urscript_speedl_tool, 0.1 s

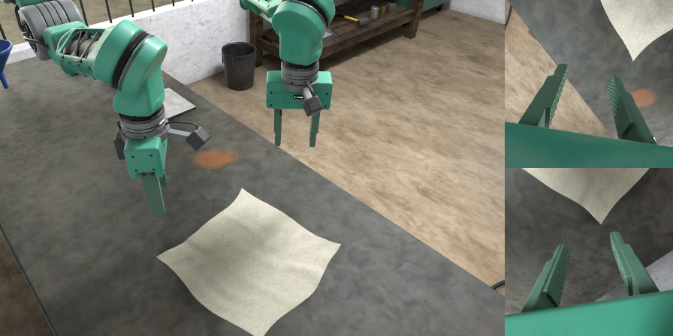R -159 479 509, 0 100 1, 9 1 -100, 54. L 77 481 662, 0 100 0, -100 0 6, 54. Camera 606, -1 64 77, 100 1 0

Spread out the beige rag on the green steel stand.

speedl(in_tool([-0.002, 0.031, 0.083, 0.01, -0.01, -0.76]), a=5) # right
rq_move(144) # right
speedl(in_tool([0.045, 0.083, 0.085, -0.01, 0.01, 0.61]), a=5) # left
rq_move(144) # left
